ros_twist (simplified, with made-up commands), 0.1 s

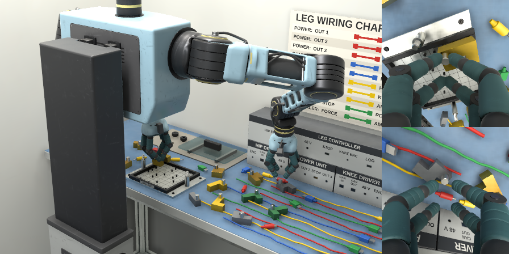R 479 -207 57, 12 5 -99, -41 91 0, 16, tips 19 -16 131, 19 16 131, -19 16 131, -19 -16 131. L 305 150 60, 4 -9 -100, 94 -33 7, 5, tips 19 10 130, 19 -11 131, -19 -5 130, -19 5 130. Base. Camera -854 -944 787, 72 59 -37, 64 -77 1

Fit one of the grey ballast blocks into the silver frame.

right_twist: {linear: {x: 0.002, y: 0.000, z: -0.044}, angular: {x: 0.00, y: 0.00, z: 0.00}}
right_gripper: {position: 0.016}
right_thumb: {thumb_x: 0.000, thumb_y: 0.000, thumb_z: 0.000}
right_index: {index_x: 0.000, index_y: 0.000, index_z: 0.000}
right_middle: {middle_x: 0.000, middle_y: 0.000, middle_z: 0.000}
right_ring: {ring_x: 0.000, ring_y: 0.000, ring_z: 0.000}
left_twist: {linear: {x: -0.003, y: -0.006, z: -0.012}, angular: {x: 0.01, y: 0.12, z: -0.06}}
left_gripper: {position: 0.000}
left_thumb: {thumb_x: 0.000, thumb_y: 0.000, thumb_z: 0.000}
left_index: {index_x: 0.000, index_y: 0.000, index_z: 0.000}
left_middle: {middle_x: 0.000, middle_y: 0.000, middle_z: 0.000}
left_ring: {ring_x: 0.000, ring_y: 0.000, ring_z: 0.000}
cmd_vel: {linear: {x: 0.000, y: 0.000}, angular: {z: 0.00}}
